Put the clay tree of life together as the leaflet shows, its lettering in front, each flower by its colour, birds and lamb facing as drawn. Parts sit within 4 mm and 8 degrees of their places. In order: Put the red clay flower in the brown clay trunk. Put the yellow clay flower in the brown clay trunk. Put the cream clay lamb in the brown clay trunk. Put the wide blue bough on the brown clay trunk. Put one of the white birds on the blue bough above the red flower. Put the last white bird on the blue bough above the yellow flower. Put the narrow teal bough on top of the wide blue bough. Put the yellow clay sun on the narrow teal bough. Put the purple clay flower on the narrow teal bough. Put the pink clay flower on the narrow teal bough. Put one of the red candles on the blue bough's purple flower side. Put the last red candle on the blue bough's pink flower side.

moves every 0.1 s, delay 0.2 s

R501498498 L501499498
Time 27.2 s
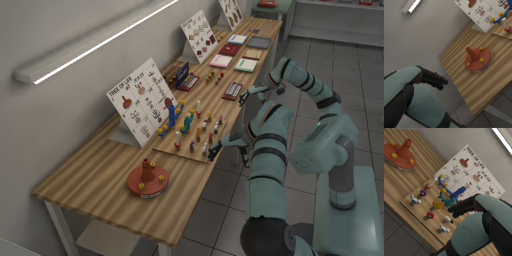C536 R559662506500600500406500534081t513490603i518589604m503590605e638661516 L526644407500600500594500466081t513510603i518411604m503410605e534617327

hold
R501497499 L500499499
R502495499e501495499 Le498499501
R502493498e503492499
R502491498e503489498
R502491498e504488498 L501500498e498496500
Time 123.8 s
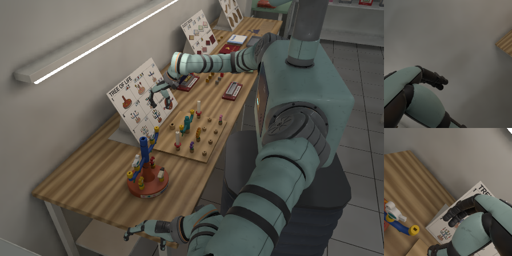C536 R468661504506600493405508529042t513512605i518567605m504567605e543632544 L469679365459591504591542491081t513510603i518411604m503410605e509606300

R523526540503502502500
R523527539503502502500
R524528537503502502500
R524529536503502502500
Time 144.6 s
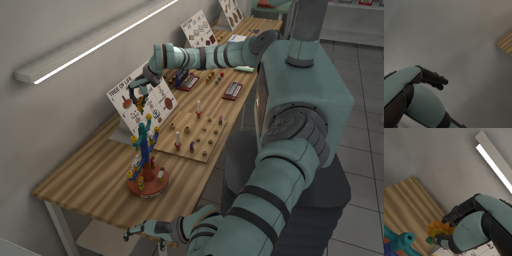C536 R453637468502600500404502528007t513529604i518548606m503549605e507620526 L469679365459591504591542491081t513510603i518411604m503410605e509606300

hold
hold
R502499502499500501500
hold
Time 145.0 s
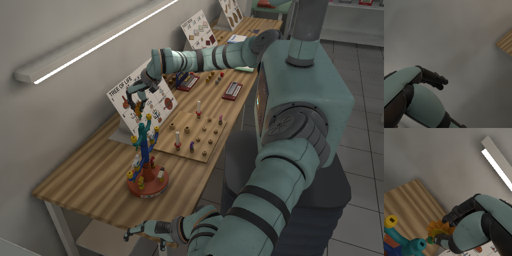C536 R452638464502600500404502527007t513529604i518548606m503549605e503620521 L469679365459591504591542491081t513510603i518411604m503410605e509606300

hold
Rt501513496
hold
hold
R503498501
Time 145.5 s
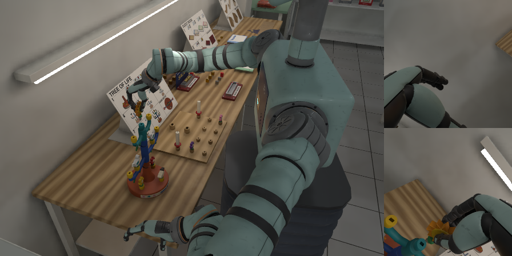C536 R452638464501600499404501527007t513529604i518548606m503549605e504621522 L469679365459591504591542491081t513510603i518411604m503410605e509606300

hold
hold
R501499501
hold
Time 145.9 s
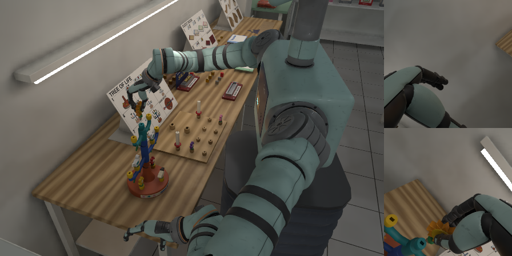C536 R453638464501600499404501527007t513529604i518548606m503549605e504621522 L469679365459591504591542491081t513510603i518411604m503410605e509606300

R501501501
R501505501500499500500
R502507501
R502506501500499500500
R501505500
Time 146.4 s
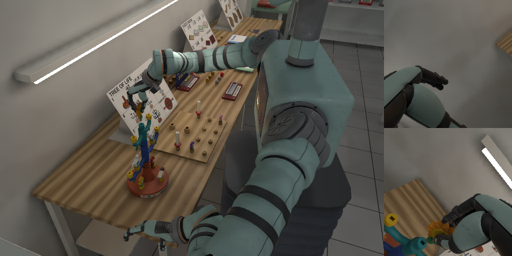C536 R453640464501600499404502526007t513529604i518548606m503549605e505622522 L469679365459591504591542491081t513510603i518411604m503410605e509606300

R501504500
R501503500
R501503500
R502502501
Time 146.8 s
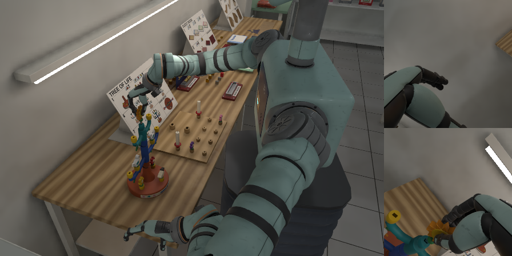C536 R453643464502600499403502526007t513529604i518548606m503549605e506624522 L469679365459591504591542491081t513510603i518411604m503410605e509606300

R502500501
hold
hold
R501502501
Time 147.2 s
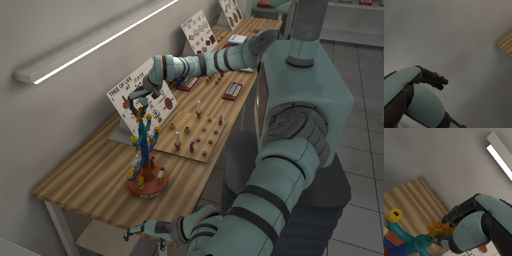C536 R453644464502600499403502526007t513529604i518548606m503549605e507625522 L469679365459591504591542491081t513510603i518411604m503410605e509606300

R501505501
R501505500
R502503500
R502501501
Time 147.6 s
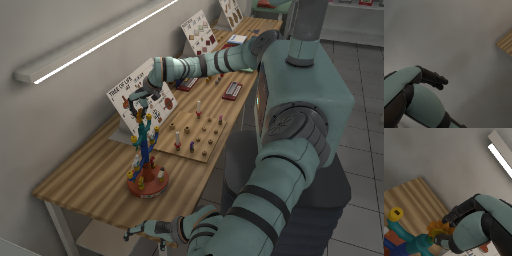C536 R453646464502600499403502526007t513529604i518548606m503549605e507626522 L469679365459591504591542491081t513510603i518411604m503410605e509606300

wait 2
Rt501507498i499495498m500498499
Rt500499500i500499500m500499500
Ri500501500m500501500
Rt500499500i500502500m500502500
Rt500499500i500503500m500503500
Rt500497500i500503500m500503500
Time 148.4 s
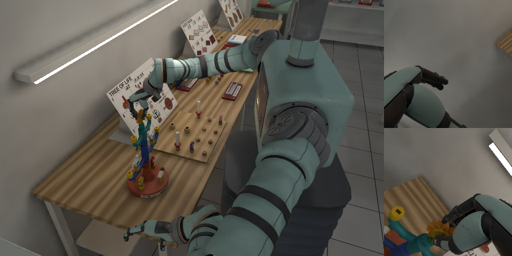C536 R453647464501600499403502526010t513527605i518549606m503550605e507627522 L469679365459591504591542491081t513510603i518411604m503410605e509606300

Rt500492500i500509500m500507500
Rt500494500i500507500
hold
hold
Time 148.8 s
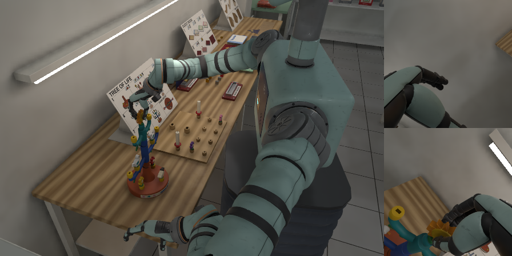C536 R453647464502600499403502526017t513524605i518554606m503554605e508627522 L469679365459591504591542491081t513510603i518411604m503410605e509606300

hold
hold
R501496500
R501492500
R501486501e496496499
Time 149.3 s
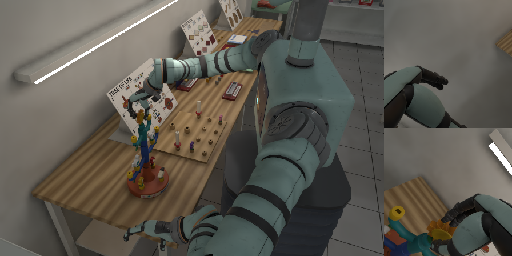C536 R453647464502600499403502526026t513520605i518559606m503558605e508627522 L469679365459591504591542491081t513510603i518411604m503410605e509606300

R501480501
R503478507
R506480519
R509484532
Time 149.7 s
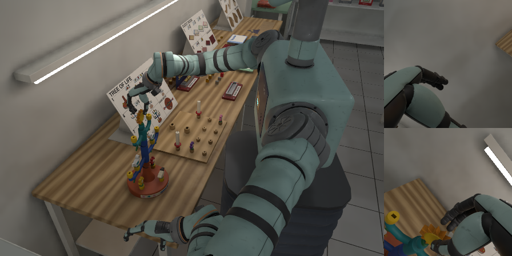C536 R453640465501600499403502526026t513520605i518559606m503558605e506624522 L469679365459591504591542491081t513510603i518411604m503410605e509606300

R512488543499500500500e526497529
R515497547e535505529
R517511546e541513525
R516523542e544519519
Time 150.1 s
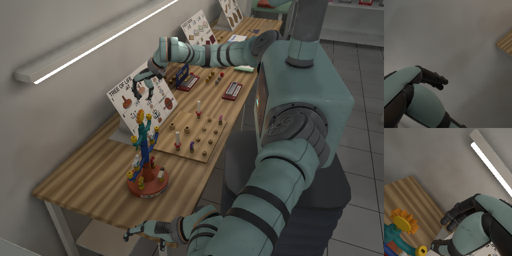C536 R456635480501600498403502525026t513520605i518559606m503558605e512620532 L469679365459591504591542491081t513510603i518411604m503410605e509606300

R515532536500501500500e544523512
R516537529501502500500e543523508
R518540523501502500500e542521504
R522541517501502500500
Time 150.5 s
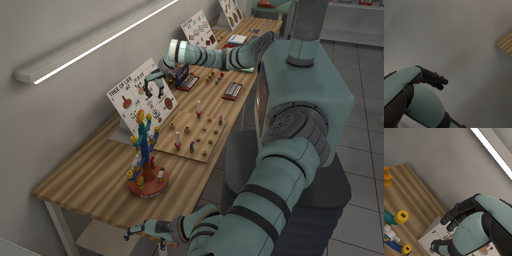C536 R463646497501600498403502526026t513520605i518559606m503558605e531628541 L469679365459591504591542491081t513510603i518411604m503410605e509606300

R526541513501503501500
R530541510501503501500
R533539507501503500500
R534538505501502500500
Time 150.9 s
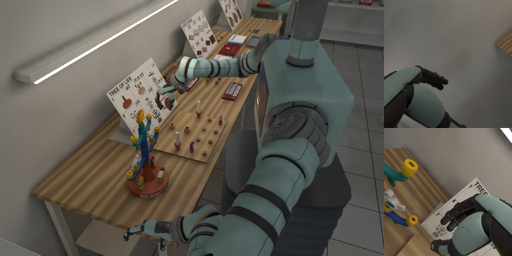C536 R473665505501600499405501530026t513520605i518559606m503558605e551636543 L469679365459591504591542491081t513510603i518411604m503410605e509606300

R534538505501502500500
R533535504
R530532503500502500500
R525526502
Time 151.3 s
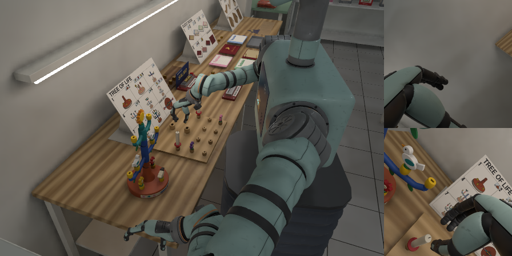C536 R487683508500600500406501533026t513520605i518559606m503558605e569639542 L469679365459591504591542491081t513510603i518411604m503410605e509606300

R520519502
R512512501
R505504500
hold
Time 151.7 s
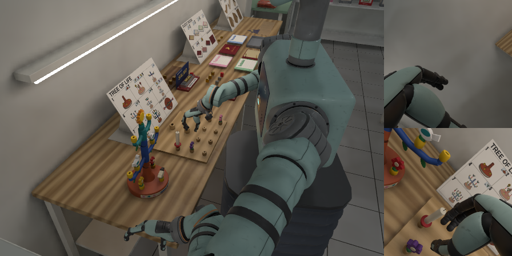C536 R497693509500600500406500534026t513520605i518559606m503558605e582639540 L469679365459591504590542491081t513510603i518411604m503410605e509606300

hold
R500499500
hold
R500504499
R500512499
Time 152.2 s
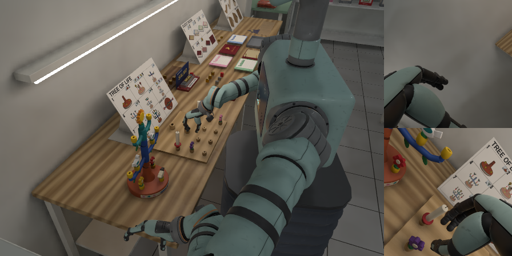C536 R498694509500600500406500534026t513520605i518559606m503558605e583639539 L469679365459591504591542491081t513510603i518411604m503410605e509606300

R500522500
R500530500501500501500e499509493
R500531500
R501527500500500500500
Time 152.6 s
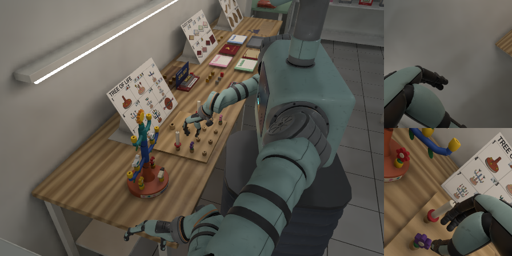C536 R498702509500600500406500534026t513520605i518559606m503558605e583642537 L469679365459591504590542491081t513510603i518411604m503410605e509606300

R501520500
R500514500
R500508499
R501502500
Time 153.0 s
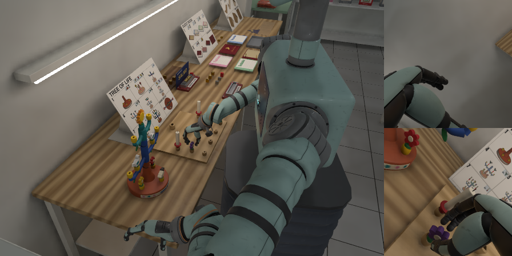C536 R498713509500600500406500534026t513520605i518559606m503558605e582646534 L469679365459591504591542491081t513510603i518411604m503410605e509606300

hold
hold
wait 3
R499499500
hold
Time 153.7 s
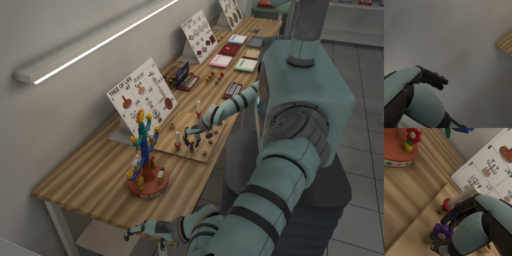C536 R498715509500600500406500534026t513520605i518559606m503558605e582647533 L469679365459591504590542491081t513510603i518411604m503410605e509606300

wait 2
Rt500506500i499493500m500495500
hold
Rt500506500i500493500m500495500
Rt500505500i500492500m500495500
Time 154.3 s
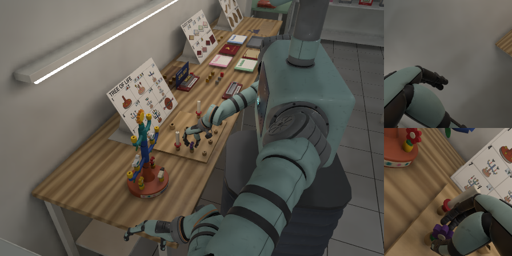C536 R497715509500600500406500534024t513521605i518557606m503557605e582647533 L469679365459591504591542491081t513510603i518411604m503410605e509606300

Rt500505500i500493500m500495500
Rt500505500i500492499m500494500
Rt500500499i500497499m500494500
Rt500506498i499493498m500499499
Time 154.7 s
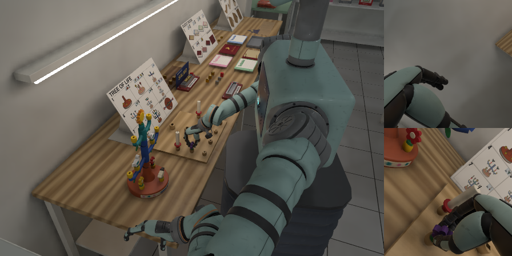C536 R497715509500600500406500534010t513527605i518549607m503551606e582647533 L469679365459591504591542491081t513510603i518411604m503410605e509606300

Rt501512496i499491496m501499498
Rt501517494i499488495m501497497
R501497499
R501494499t501515495
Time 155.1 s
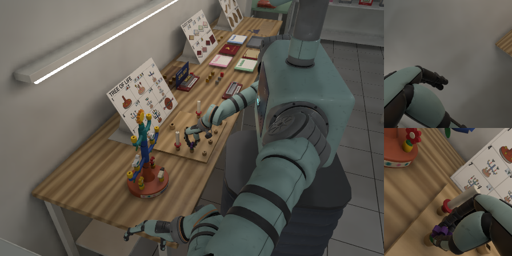C536 R497715509500600500406500534008t513527605i518548606m503549605e582647533 L469679365459591504591542491081t513510603i518411604m503410605e509606300

R501491500i499487495
R501488500
R500486500
R500487500
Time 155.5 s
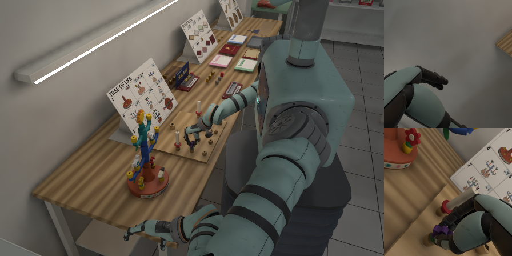C536 R497713509500600500406500534007t512528604i518548606m504549605e582646533 L469679365459591504591542491081t513510603i518411604m503410605e509606300

R500490500
R501494500
hold
R500499500t503515495i499488496m500495498
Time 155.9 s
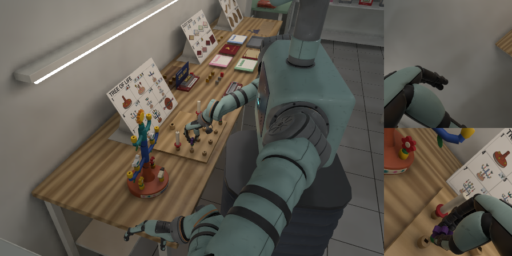C536 R497709509500600500406500534007t512528604i518547606m504549605e583645535 L469679365459591504590542491081t513510603i518411604m503410605e509606300

hold
R498493500
R495482500
R491471500e491492510
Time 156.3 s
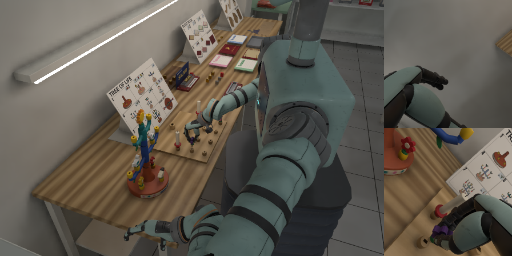C536 R497708509500600500406500534007t512528604i519547606m504549605e583645535 L469679365459591504591542491081t513510603i518411604m503410605e509606300

R487461500
R485454501
R483451500499500499500
R482449500499499499500e474488514
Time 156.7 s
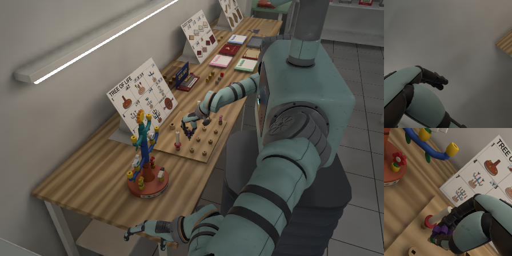C536 R493697509500600500406500534007t513528604i519547606m504549605e579642538 L469679365459591504590542491081t513510603i518411604m503410605e509606300

R482449500500499499500e470486514
R481450500500500498500t504515495
R480449499
R478451499499499499500
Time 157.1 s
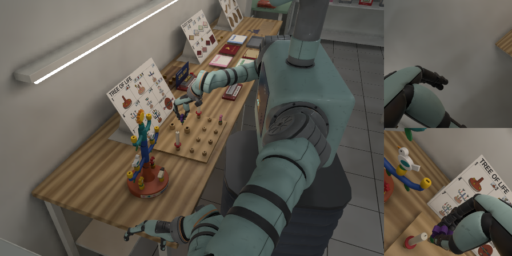C536 R486675509501600500406501533007t513528604i519547606m504549605e569637544 L469679365459591504591542491081t513510603i518411604m503410605e509606300

R475452498499499499500
R471456494
R466462489
R466469480500499501500
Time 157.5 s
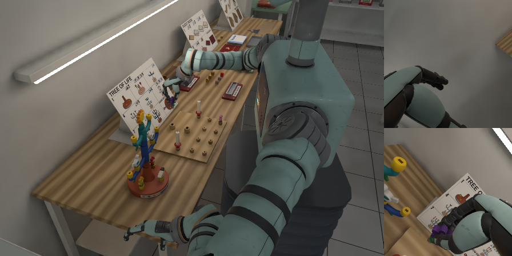C536 R475654508503600499406503533007t514528605i519547607m504549605e551629547 L469679365459591504591542491081t513510603i518411604m503410605e509606300

R470477467
R478487460500499502500e456499478
R487497458500499502500e466505477
R494503463500499502500e475507479
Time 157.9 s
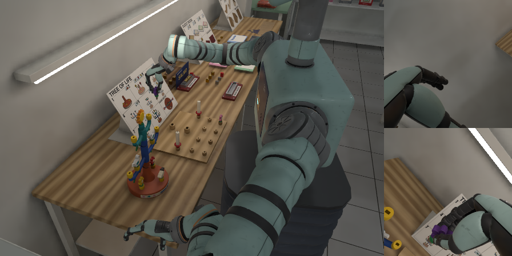C536 R461641499503600499405503532007t514528605i519547607m504549605e529622543 L469679365459591504591541491081t513510603i518411604m503410605e509606300

R498504473
R501504484
R501501494
R501499499
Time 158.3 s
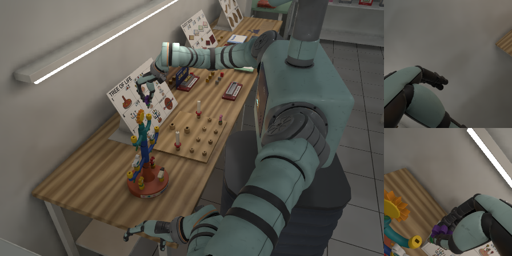C536 R456641483501600500405501531007t514528605i519547607m504549605e517624534 L469679365459591504591542491081t513510603i518411604m503410605e509606300

hold
hold
hold
hold
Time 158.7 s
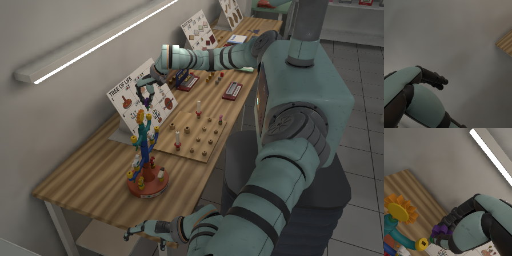C536 R456642481501600499405501531007t514528605i519547607m504549605e516625533 L469679365459591504591542491081t513510603i518411604m503410605e509606300

R503499500
hold
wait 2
R501503501500499501500i498487495m500497499
R501507502499498502500
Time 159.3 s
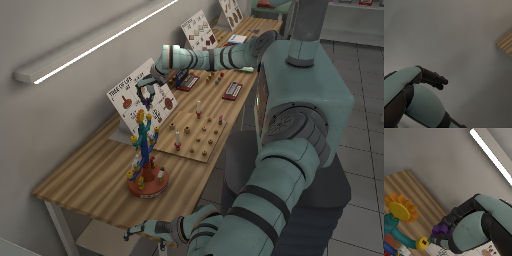C536 R457642481501600499405501531007t514528605i519547607m504549605e517625533 L469679365459591504591542491081t513510603i518411604m503410605e509606300

R502507502499498502500
R502505501499498502500
R501504500
R501504500
